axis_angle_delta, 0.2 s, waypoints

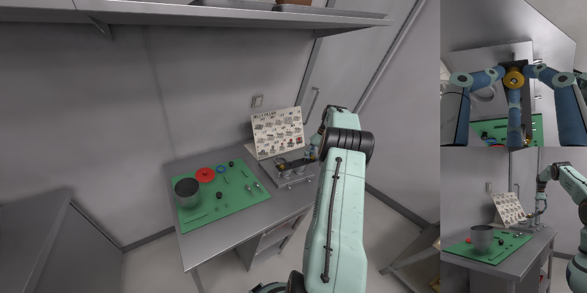R 333 -574 137, 0 0 -100, -67 74 0, 28, tips 0 -22 146, 20 11 147, -18 12 145. Base. Camera 48 167 665, 70 -39 -60, -49 -87 0

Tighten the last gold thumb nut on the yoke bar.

position: 0.0 0.0 0.0; rotation: 0.20 -0.10 0.98 0.1; gripper: 3.3; thumb: 0.0 -0.2 0.0; index: 0.1 0.1 0.0; middle: -0.2 0.1 0.0
base: 0.0 0.0 0.0
